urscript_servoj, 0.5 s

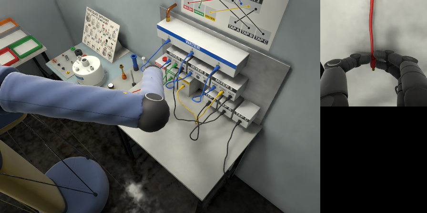R joints 71 45 -106 97 -66 -21 137, 674 -329 822, 1 -10 -99, 100 7 0, 7, tips 0 -18 159, 15 8 160, -15 15 161. Torso joints 925. Base. Camera 255 -969 1961, 35 49 -80, 76 -64 -6
servoj([1.2414, 0.7875, -1.8570, 1.6866, -1.1531, -0.3634, 2.3844])
rq_move(243)
set_thumb([0.000, -0.018, 0.159])
set_index([0.015, 0.008, 0.160])
set_middle([-0.015, 0.015, 0.161])
set_torso([0.925])
set_base([0.000, 0.000, 0.0000])

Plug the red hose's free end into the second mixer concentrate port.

servoj([1.2693, 0.8701, -1.8671, 1.7219, -1.1408, -0.3494, 2.2769])
rq_move(255)
set_thumb([0.000, -0.012, 0.156])
set_index([0.015, 0.004, 0.158])
set_middle([-0.015, 0.009, 0.158])
set_base([0.000, 0.000, 0.0003])
